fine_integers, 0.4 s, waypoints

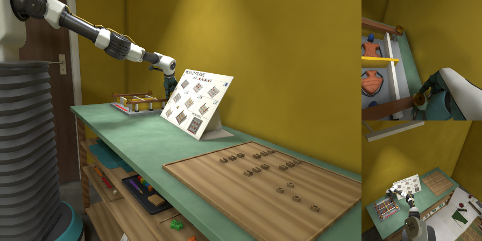R 388 -712 875, 0 0 -100, 98 -17 0, 19, tips 15 23 124, 15 70 125, 7 43 74, -10 40 66, -21 39 59. Base. Camera -1048 -721 1126, 96 -5 -27, -4 -100 5
38813,-71230,87509,24045,20180,-46,1859,1496,2312,12428,1501,7034,12542,668,4308,7393,-971,4042,6579,-2143,3912,5912,0,0,0

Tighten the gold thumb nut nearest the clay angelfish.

38964,-71272,87659,24900,19160,-134,1037,1536,3034,12426,1495,6672,12536,665,4315,7354,-971,4043,6582,-2161,3912,5859,7,-1,0
